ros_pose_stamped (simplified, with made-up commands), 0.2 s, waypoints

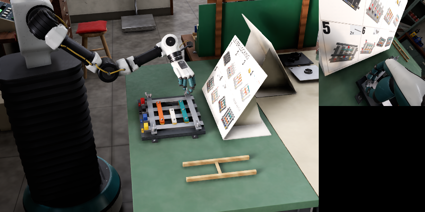R 577 -376 56, 0 0 -100, 22 -98 0, 20, tips 14 30 123, 23 63 125, 8 67 126, -10 41 60, -22 41 54. Base. Camera -57 -1766 877, 29 81 -51, 93 -36 -5
pose: {position: {x: 0.5772, y: -0.3758, z: 0.0557}, orientation: {x: -0.994, y: -0.110, z: 0.002, w: 0.001}}
gripper: {position: 0.0198}
thumb: {thumb_x: 0.0135, thumb_y: 0.0302, thumb_z: 0.1233}
index: {index_x: 0.0233, index_y: 0.0632, index_z: 0.1248}
middle: {middle_x: 0.0075, middle_y: 0.0669, middle_z: 0.1256}
ring: {ring_x: -0.0097, ring_y: 0.0406, ring_z: 0.0604}
little: {little_x: -0.0215, little_y: 0.0406, little_z: 0.0538}
base: {forward: 0.0000, left: 0.0000, turn_left: 0.000}

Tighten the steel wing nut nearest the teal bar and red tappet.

pose: {position: {x: 0.5759, y: -0.3751, z: 0.0638}, orientation: {x: -0.973, y: -0.232, z: 0.001, w: 0.002}}
gripper: {position: 0.0470}
thumb: {thumb_x: 0.0150, thumb_y: 0.0159, thumb_z: 0.1243}
index: {index_x: 0.0237, index_y: 0.0764, index_z: 0.1253}
middle: {middle_x: 0.0071, middle_y: 0.0775, middle_z: 0.1250}
ring: {ring_x: -0.0098, ring_y: 0.0399, ring_z: 0.0649}
little: {little_x: -0.0215, little_y: 0.0400, little_z: 0.0564}
base: {forward: 0.0001, left: -0.0001, turn_left: 0.000}
